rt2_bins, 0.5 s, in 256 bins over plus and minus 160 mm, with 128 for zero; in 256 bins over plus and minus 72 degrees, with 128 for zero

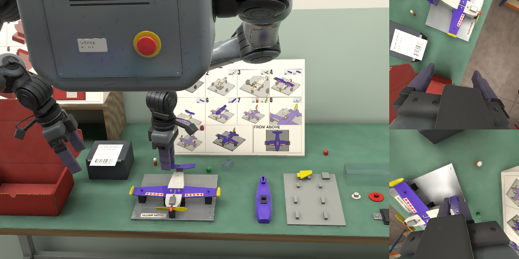R 358 14 864, -1 0 -100, 98 -18 -1, 23. L 207 224 983, 6 -34 -94, -99 -17 0, 94. Base. Camera -936 -234 1737, 86 11 -50, 9 -99 -5

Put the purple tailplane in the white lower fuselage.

0 127 128 122 129 127 128 255 128 128 128 128 128 128 0 128 128 128
